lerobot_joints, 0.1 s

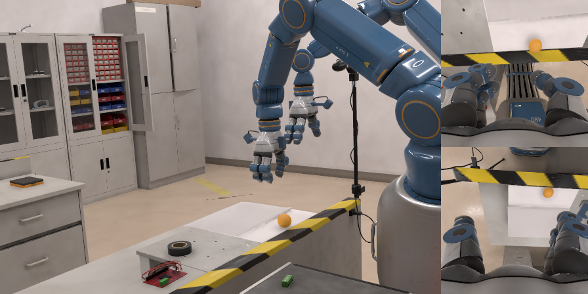R joints 1 35 11 95 -31 58 -64, 506 -153 252, 0 0 -100, 0 100 0, 115, tips 0 -72 116, 15 70 117, -15 70 117. L joints -15 47 1 96 -28 47 127, 495 46 176, 0 0 -100, 0 -100 0, 47, tips 0 35 115, 15 -35 116, -15 -35 116. Torso joints 335. Camera -243 1108 465, 65 -75 -16, -76 -64 -6
{"right_j1.pos": 1.0, "right_j2.pos": 34.9, "right_j3.pos": 10.5, "right_j4.pos": 94.9, "right_j5.pos": -31.1, "right_j6.pos": 57.6, "right_j7.pos": -63.7, "right_grip.pos": 100, "right_thumb_x.pos": 0.0, "right_thumb_y.pos": -71.6, "right_thumb_z.pos": 115.8, "right_index_x.pos": 15.3, "right_index_y.pos": 70.4, "right_index_z.pos": 117.4, "right_middle_x.pos": -15.3, "right_middle_y.pos": 70.4, "right_middle_z.pos": 117.4, "left_j1.pos": -14.8, "left_j2.pos": 47.1, "left_j3.pos": 1.1, "left_j4.pos": 95.6, "left_j5.pos": -28.2, "left_j6.pos": 46.9, "left_j7.pos": 126.8, "left_grip.pos": 41, "left_thumb_x.pos": 0.0, "left_thumb_y.pos": 34.8, "left_thumb_z.pos": 114.5, "left_index_x.pos": 15.2, "left_index_y.pos": -34.9, "left_index_z.pos": 116.4, "left_middle_x.pos": -15.2, "left_middle_y.pos": -34.9, "left_middle_z.pos": 116.4, "t1.pos": 334.8}

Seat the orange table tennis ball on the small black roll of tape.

{"right_j1.pos": 1.2, "right_j2.pos": 35.0, "right_j3.pos": 10.5, "right_j4.pos": 94.7, "right_j5.pos": -31.1, "right_j6.pos": 57.7, "right_j7.pos": -63.9, "right_grip.pos": 100, "right_thumb_x.pos": 0.0, "right_thumb_y.pos": -71.6, "right_thumb_z.pos": 115.8, "right_index_x.pos": 15.3, "right_index_y.pos": 70.4, "right_index_z.pos": 117.4, "right_middle_x.pos": -15.3, "right_middle_y.pos": 70.4, "right_middle_z.pos": 117.4, "left_j1.pos": -17.6, "left_j2.pos": 54.6, "left_j3.pos": 0.1, "left_j4.pos": 91.8, "left_j5.pos": -28.4, "left_j6.pos": 43.6, "left_j7.pos": 130.1, "left_grip.pos": 52, "left_thumb_x.pos": 0.0, "left_thumb_y.pos": 42.6, "left_thumb_z.pos": 115.7, "left_index_x.pos": 15.2, "left_index_y.pos": -40.6, "left_index_z.pos": 118.0, "left_middle_x.pos": -15.2, "left_middle_y.pos": -40.6, "left_middle_z.pos": 118.0, "t1.pos": 334.8}
